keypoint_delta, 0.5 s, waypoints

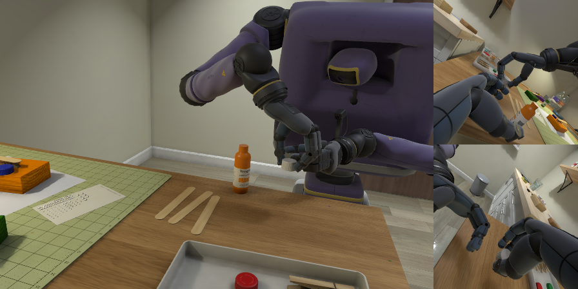R 156 207 568, -1 100 -7, 79 -3 -61, 22, tips 17 16 106, 26 53 107, 7 53 107. L 178 226 657, -99 14 4, 4 0 100, 62, tips 17 -1 106, 26 -78 107, 7 -78 107. Camera 309, 1 30 95, 100 -5 0

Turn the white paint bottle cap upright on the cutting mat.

R432470579508497463473494478t502523494i500485493m500491496 L408518487501498497500498506t500498500i500500500m500500500
